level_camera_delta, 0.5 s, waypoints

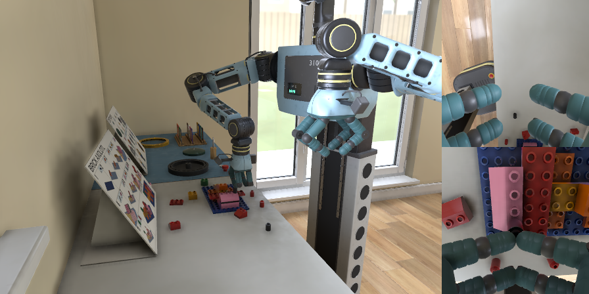R 62 447 1062, -1 100 6, -24 -6 97, 0, tips 19 -7 108, 19 9 109, -19 5 108, -19 -5 108. L 209 194 616, 0 100 0, -97 0 -25, 22, tips 19 19 109, 19 -19 109, -19 -19 109, -19 19 109. Base. Camera 511, 0 27 96, 100 1 0

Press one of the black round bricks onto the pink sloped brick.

R500498501500500499500t500506496i500490494m500493495r500507495 L500499501500500500501t500500500i500500500m500500500r500500500 B500500500
